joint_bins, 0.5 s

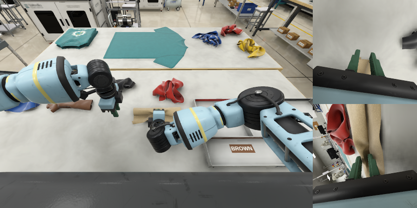R joints 94 11 -116 105 9 -89 26, 502 -9 847, 85 0 -53, -53 1 -85, 18. L joints 102 40 -92 105 82 -85 -24, 473 180 907, 0 0 -100, 100 1 0, 26. Torso joints 453. Base. Head 0 52. Camera 161 0 1361, 62 0 -79, 0 -100 0

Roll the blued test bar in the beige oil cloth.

137 135 146 141 167 132 109 69 128 128 128 128 128 128 128 61 128 128 128 128 128 128
